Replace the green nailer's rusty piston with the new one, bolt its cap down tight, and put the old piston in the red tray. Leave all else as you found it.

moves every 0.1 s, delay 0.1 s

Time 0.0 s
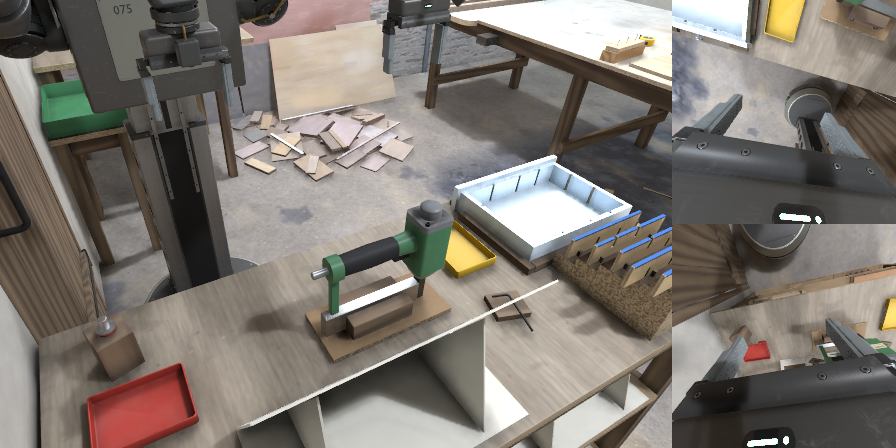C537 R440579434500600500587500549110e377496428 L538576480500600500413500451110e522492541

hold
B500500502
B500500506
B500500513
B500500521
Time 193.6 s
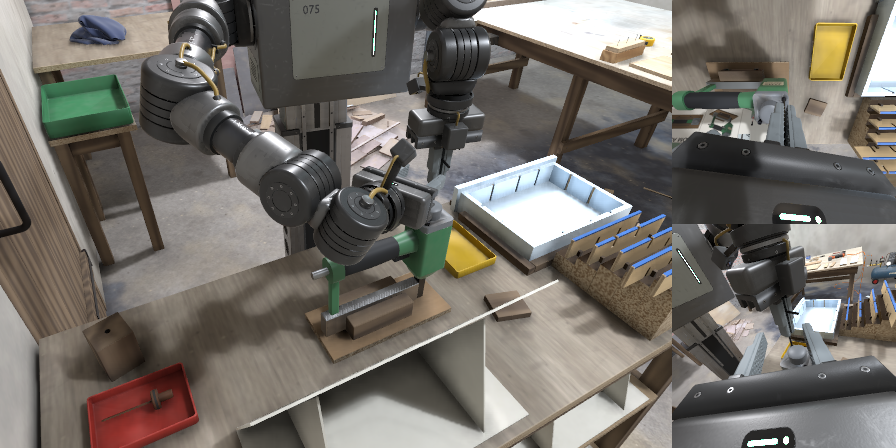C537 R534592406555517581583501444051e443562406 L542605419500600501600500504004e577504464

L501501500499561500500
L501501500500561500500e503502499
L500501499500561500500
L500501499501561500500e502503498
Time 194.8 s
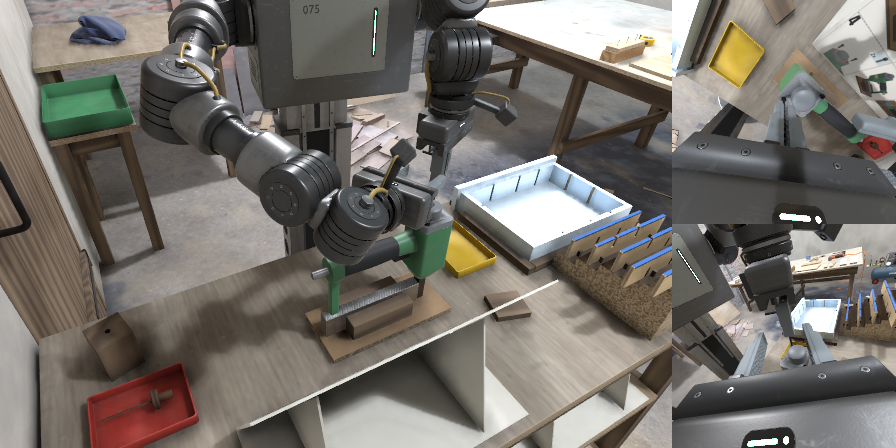C537 R534592406555517581583501444051e443562406 L543605418500600500434500425004e576503465

L500495501500476500500
L500496501499452500500
L500498502500440500500
L500499501500438500500
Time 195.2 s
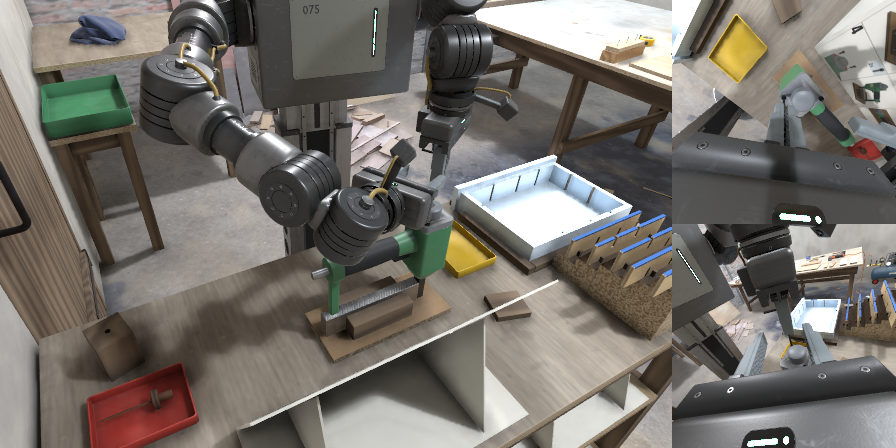C537 R534592406555517581583500444051e443562406 L543603419500600500459500409004e578504465

L500500500500437500500
L500501501500436500500
L500500501500436500500
L499500501500437500500
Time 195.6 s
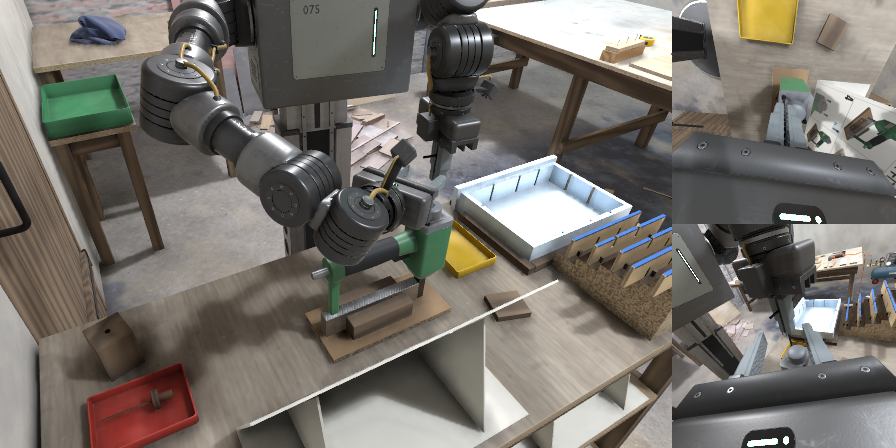C537 R534592406555517581583501444051e443562406 L543603419500600500554500416004e584510462

L499500500500437500500
L499500500500437500500e503508497
L499501500500436500500
L499500501500436500500e502507497
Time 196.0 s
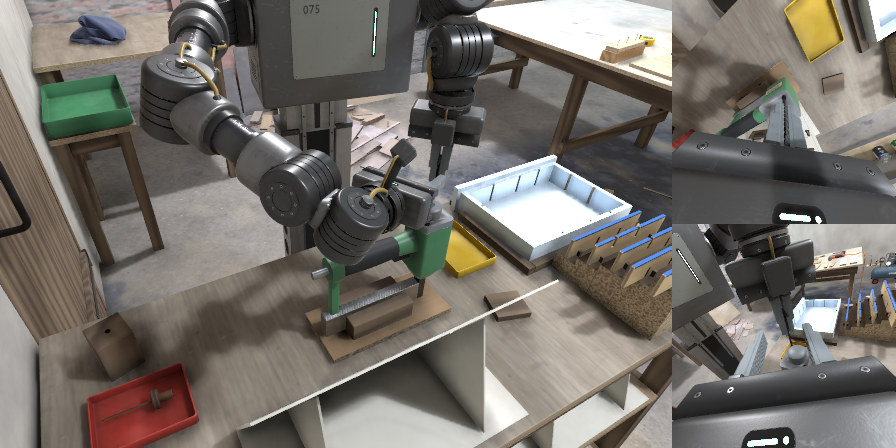C537 R534593406555517581583501444051e443562406 L543603419500600500599500488004e586515460

L499500501500437500500
L500500500501437500500e500502498
L500500499501437500500e499501499
L499500499500436500500e497497501
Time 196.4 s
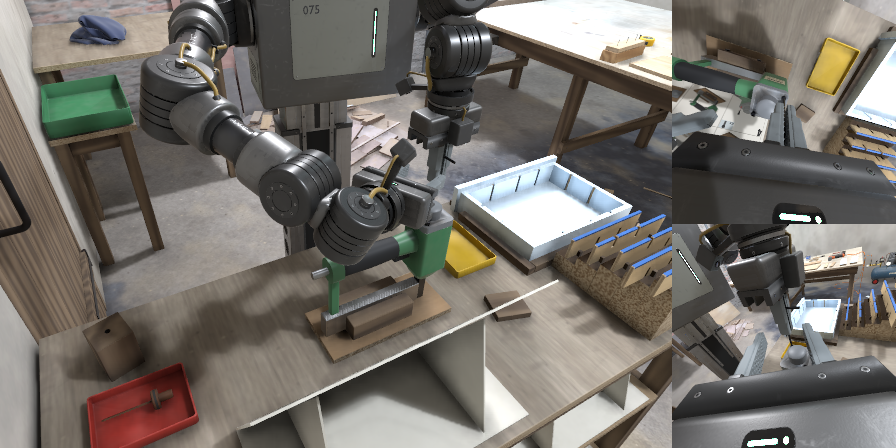C537 R534592406555517581583501444051e443562406 L542603419500600500572500570004e586516459

L499500500500437500500
L500499499500437500500e499499500
L500500499500436500500e499500499
L500500500500436500500e497497500
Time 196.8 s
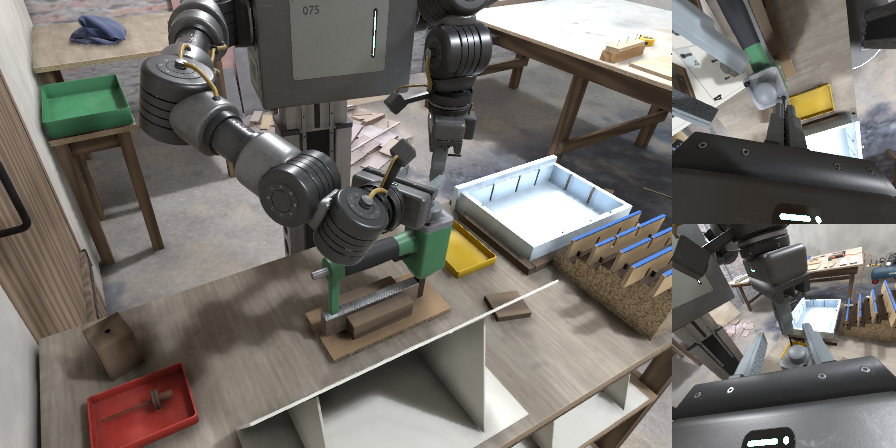C537 R534592406555517581583501444051e443562406 L542603419500600500491500600004e586516459

L500500500500437500500e500501500
L501499500500437500500e499498501
L501500500500436500500e500500500
L501500500500440500500
